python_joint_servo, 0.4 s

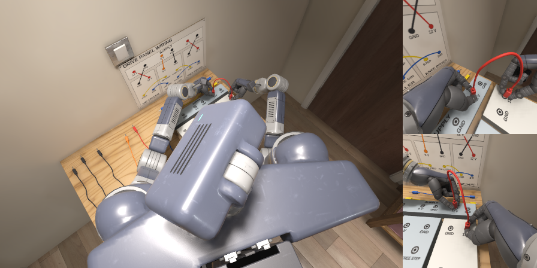R joints 31 27 -6 84 46 -85 -13, 540 -255 57, -1 54 -84, 100 9 4, 0, tips 13 38 123, 17 57 125, 6 45 62, -10 43 56, -22 42 50. L joints -15 49 -27 50 44 -50 19, 595 -178 55, -20 -57 -80, -94 34 -1, 0, tips 17 -37 124, 16 -57 125, 7 -45 62, -10 -44 56, -22 -42 51. Torso joints 553. Base. Camera -44 61 957, 44 -12 -89, -32 -95 -3
right.servo_j([0.546, 0.472, -0.101, 1.458, 0.811, -1.490, -0.231])
right.gripper.move(0.000)
right.move_thumb(0.013, 0.038, 0.123)
right.move_index(0.017, 0.057, 0.125)
right.move_middle(0.006, 0.045, 0.062)
right.move_ring(-0.010, 0.043, 0.056)
right.move_little(-0.022, 0.042, 0.050)
left.servo_j([-0.255, 0.862, -0.463, 0.864, 0.771, -0.868, 0.339])
left.gripper.move(0.000)
left.move_thumb(0.017, -0.037, 0.124)
left.move_index(0.016, -0.057, 0.125)
left.move_middle(0.007, -0.045, 0.062)
left.move_ring(-0.010, -0.044, 0.056)
left.move_little(-0.022, -0.042, 0.051)
torso.move(0.553)
base.move(0.000, 0.000, 0.000)

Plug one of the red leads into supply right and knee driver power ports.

right.servo_j([0.545, 0.463, -0.102, 1.452, 0.806, -1.484, -0.236])
right.move_thumb(0.022, 0.071, 0.106)
right.move_index(0.024, 0.020, 0.104)
right.move_middle(0.006, 0.045, 0.063)
left.servo_j([-0.258, 0.856, -0.465, 0.852, 0.769, -0.865, 0.335])
left.gripper.move(0.001)
left.move_thumb(0.020, -0.071, 0.106)
left.move_index(0.023, -0.022, 0.104)
left.move_ring(-0.011, -0.044, 0.055)
